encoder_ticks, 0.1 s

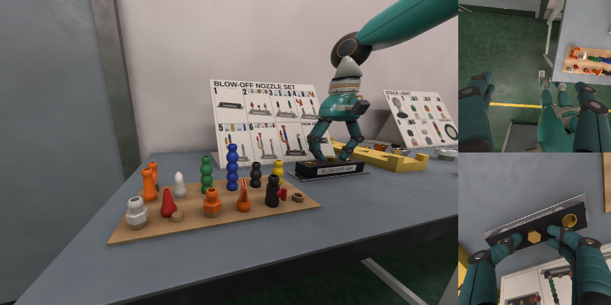R joints -44 132 53 95 113 -66 -43, 484 -384 53, 0 0 -100, 34 94 0, 39, tips 0 -29 145, 12 28 146, -12 28 147. L joints 142 77 -82 92 -60 110 -40, 464 246 338, 0 0 -100, 0 -100 0, 126, tips 0 75 145, 12 -74 147, -12 -74 147. Torso joints 404. Base. Head -16 15. Camera 189 -25 161, 93 -26 -26, -27 -96 0
1548,3545,2653,3124,3333,1296,1555,39,0,-29,145,12,28,146,-12,28,147,3665,2925,1112,3094,1363,3302,1597,126,0,75,145,12,-74,147,-12,-74,147,404,0,0,2048,1870,2218

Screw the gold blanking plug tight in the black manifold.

1536,3542,2668,3123,3328,1292,1250,40,0,-29,145,12,28,146,-12,28,147,3666,2925,1112,3094,1363,3302,1597,126,0,75,145,12,-74,147,-12,-74,147,404,0,0,2048,1870,2218
